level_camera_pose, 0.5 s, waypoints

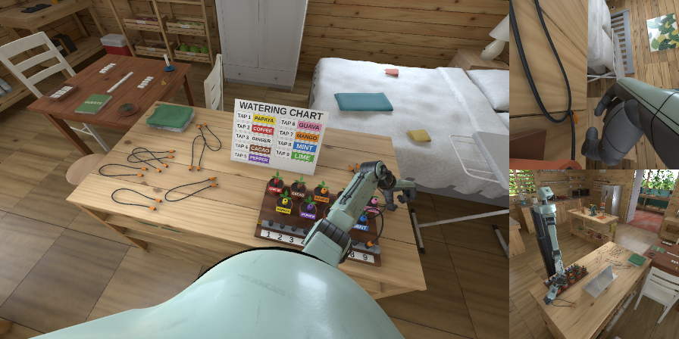R 601 763 393, 36 76 -53, 85 -4 52, 14, tips 23 33 129, 23 80 130, 8 52 89, -13 48 80. Base. Camera 1628, 0 79 61, 100 0 0
R650691348536576447585496552014t500500500i500500500m500500500r500500500 B500500500

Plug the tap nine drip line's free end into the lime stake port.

R651698348538576448584496554015t500499500
